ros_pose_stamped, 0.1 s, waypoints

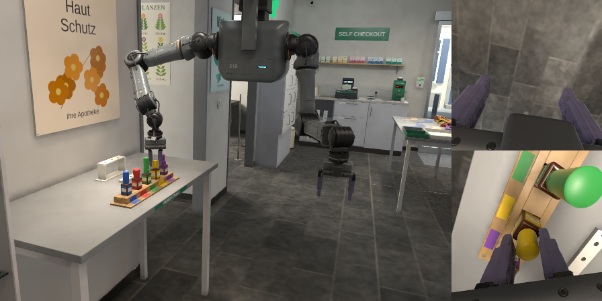R 242 -396 989, 0 0 -100, 55 -83 0, 33. L 465 420 1026, 0 0 -100, 0 -100 0, 94. Base. Camera 1745 386 1473, -93 -27 -24, -29 96 3
right_pose: {position: {x: 0.2424, y: -0.3960, z: 0.9891}, orientation: {x: 0.957, y: 0.289, z: 0.000, w: 0.003}}
right_gripper: {position: 0.0329}
left_pose: {position: {x: 0.4650, y: 0.4197, z: 1.0257}, orientation: {x: -1.000, y: 0.000, z: 0.000, w: 0.000}}
left_gripper: {position: 0.0940}
base: {forward: 0.0000, left: 0.0000, turn_left: 0.000}

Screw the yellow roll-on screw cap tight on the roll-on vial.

right_pose: {position: {x: 0.2423, y: -0.3957, z: 0.9892}, orientation: {x: 0.920, y: 0.391, z: -0.001, w: -0.002}}
right_gripper: {position: 0.0000}
left_pose: {position: {x: 0.4646, y: 0.4194, z: 1.0260}, orientation: {x: -1.000, y: 0.000, z: 0.000, w: 0.000}}
base: {forward: -0.0002, left: -0.0001, turn_left: 0.000}
